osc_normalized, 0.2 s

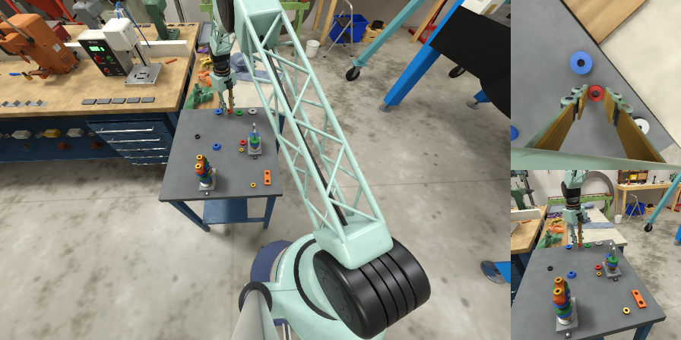R 961 334 50, 1 0 -100, 66 -75 1, 36. Camera 48 207 793, 51 -3 -86, -5 -100 0

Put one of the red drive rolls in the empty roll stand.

[-0.172, -0.104, 0.138, 0.004, 0.000, -0.105, 0.69]
